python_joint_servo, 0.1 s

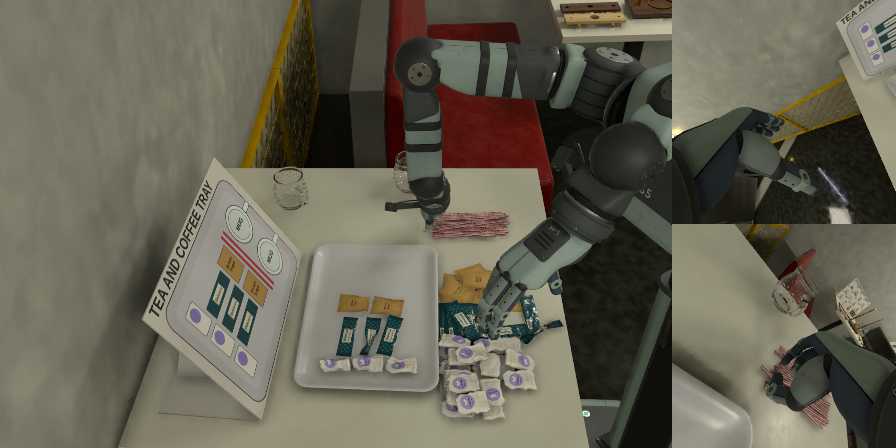R joints 104 33 0 113 45 5 101, 246 -458 30, 0 0 -100, -59 -81 0, 7, tips 14 25 91, 15 54 92, 6 36 62, -8 34 55. L joints 163 21 48 113 52 -20 -3, 471 116 457, 0 0 -100, -100 0 0, 81, tips 13 10 103, 18 -89 104, 3 -89 105, -11 -90 102. Torso joints 839. Base. Camera 842 529 1065, -27 -70 -66, -91 42 -7
right.servo_j([1.823, 0.577, 0.006, 1.973, 0.789, 0.090, 1.757])
right.gripper.move(0.007)
right.move_thumb(0.014, 0.025, 0.091)
right.move_index(0.015, 0.054, 0.092)
right.move_middle(0.006, 0.036, 0.062)
right.move_ring(-0.008, 0.034, 0.055)
left.servo_j([2.841, 0.367, 0.836, 1.980, 0.914, -0.353, -0.058])
left.gripper.move(0.081)
left.move_thumb(0.013, 0.010, 0.103)
left.move_index(0.018, -0.089, 0.104)
left.move_middle(0.003, -0.089, 0.105)
left.move_ring(-0.011, -0.090, 0.102)
torso.move(0.839)
base.move(0.000, 0.000, 0.000)

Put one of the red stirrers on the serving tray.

right.servo_j([1.761, 0.574, 0.021, 1.913, 0.770, 0.091, 1.749])
right.gripper.move(0.008)
right.move_index(0.014, 0.054, 0.092)
right.move_ring(-0.008, 0.034, 0.056)
